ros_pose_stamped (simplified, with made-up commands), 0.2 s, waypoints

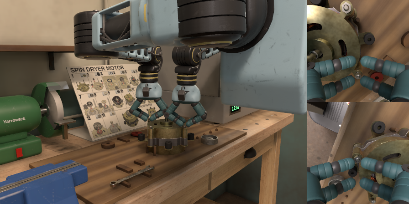R 341 -88 90, 0 0 -100, 89 46 0, 7, tips 19 -12 109, 19 12 109, -19 10 109, -19 -11 109. L 464 -58 92, -1 -1 -100, 80 59 -1, 5, tips 19 11 109, 19 -10 109, -19 -12 109, -19 11 109. Base. Camera -135 573 318, 67 -72 -18, -74 -68 0
right_pose: {position: {x: 0.3409, y: -0.0884, z: 0.0905}, orientation: {x: -0.521, y: -0.853, z: -0.002, w: 0.000}}
right_gripper: {position: 0.0074}
right_thumb: {thumb_x: 0.0186, thumb_y: -0.0117, thumb_z: 0.1086}
right_index: {index_x: 0.0186, index_y: 0.0119, index_z: 0.1093}
right_middle: {middle_x: -0.0186, middle_y: 0.0102, middle_z: 0.1088}
right_ring: {ring_x: -0.0186, ring_y: -0.0114, ring_z: 0.1091}
left_pose: {position: {x: 0.4638, y: -0.0583, z: 0.0919}, orientation: {x: -0.451, y: -0.893, z: 0.004, w: 0.002}}
left_gripper: {position: 0.0054}
left_thumb: {thumb_x: 0.0185, thumb_y: 0.0113, thumb_z: 0.1088}
left_index: {index_x: 0.0186, index_y: -0.0103, index_z: 0.1085}
left_middle: {middle_x: -0.0186, middle_y: -0.0122, middle_z: 0.1090}
left_ring: {ring_x: -0.0186, ring_y: 0.0115, ring_z: 0.1085}
base: {forward: 0.0000, left: 0.0000, turn_left: 0.000}

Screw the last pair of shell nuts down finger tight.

right_pose: {position: {x: 0.3397, y: -0.0861, z: 0.0911}, orientation: {x: -0.536, y: -0.844, z: -0.001, w: -0.003}}
right_gripper: {position: 0.0000}
right_thumb: {thumb_x: 0.0186, thumb_y: -0.0078, thumb_z: 0.1096}
right_index: {index_x: 0.0186, index_y: 0.0070, index_z: 0.1093}
right_middle: {middle_x: -0.0186, middle_y: 0.0058, middle_z: 0.1096}
right_ring: {ring_x: -0.0186, ring_y: -0.0064, ring_z: 0.1091}
left_pose: {position: {x: 0.4626, y: -0.0568, z: 0.0923}, orientation: {x: -0.474, y: -0.880, z: 0.000, w: 0.001}}
left_gripper: {position: 0.0000}
left_thumb: {thumb_x: 0.0185, thumb_y: 0.0064, thumb_z: 0.1088}
left_index: {index_x: 0.0186, index_y: -0.0061, index_z: 0.1093}
left_middle: {middle_x: -0.0186, middle_y: -0.0072, middle_z: 0.1090}
left_ring: {ring_x: -0.0186, ring_y: 0.0075, ring_z: 0.1085}
